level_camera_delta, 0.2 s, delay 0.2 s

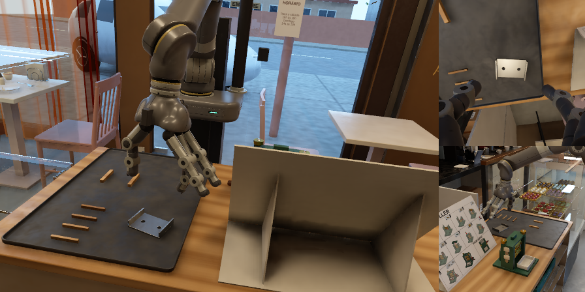R -107 335 598, -6 99 -12, 92 1 -40, 102, tips 0 -64 176, 30 125 157, 0 62 178, -30 125 157. Base. Camera 464, 3 39 92, 100 -9 0

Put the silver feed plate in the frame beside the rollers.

R495557495499501500501t500500500i500500500m500500500r500500500 B500500500
